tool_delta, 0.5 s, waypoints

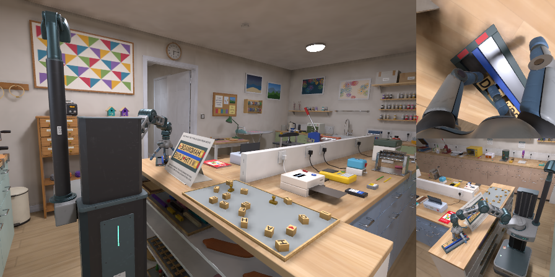R -325 380 1608, 0 100 -1, -37 1 93, 21, tips 0 -20 158, 113 0 146, 0 20 157, -114 0 146. Base. Camera 417, 0 13 99, 100 -3 0

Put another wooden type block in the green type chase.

R497515502500500501485t500502499i500500500m500496498r499500499 B500500500
